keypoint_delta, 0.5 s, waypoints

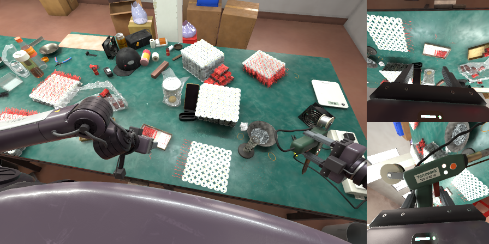R 384 476 220, -45 44 78, -2 87 -50, 54. L -142 542 254, 12 90 42, -96 0 26, 75. Base. Head 12 58. Camera 1566, 0 85 53, 100 0 0

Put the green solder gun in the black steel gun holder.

R502502539437449457435443487 L492497501496501496496503500 B500500499 E500500
